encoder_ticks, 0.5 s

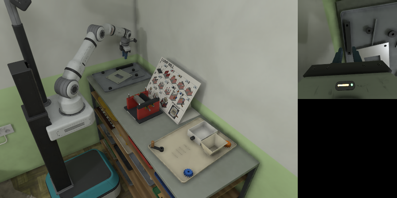R joints -29 51 64 13 59 26, 663 381 123, 1 22 -98, -5 -97 -22, 30. Torso joints 493. Base. Camera -183 -1237 1018, 45 66 -60, 83 -56 0
1719,2630,2777,2194,2717,2342,30,493,0,0,2048

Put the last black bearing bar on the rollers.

1715,2679,2783,2205,2658,2330,30,493,0,0,2048
